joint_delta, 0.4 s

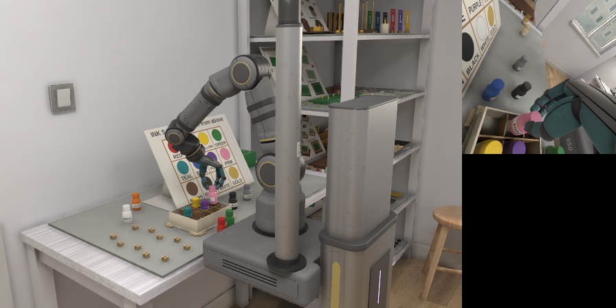R joints -2 13 4 119 -31 74 141, 362 -66 111, 0 0 -100, -50 -87 0, 16, tips 12 25 104, 18 52 105, 3 54 105. Torso joints 512. Base. Camera -536 922 559, 62 -75 -25, -77 -63 -2

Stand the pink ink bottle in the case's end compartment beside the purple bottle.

R496550495513487447535485t501513496i499492497m500495498 B500500500
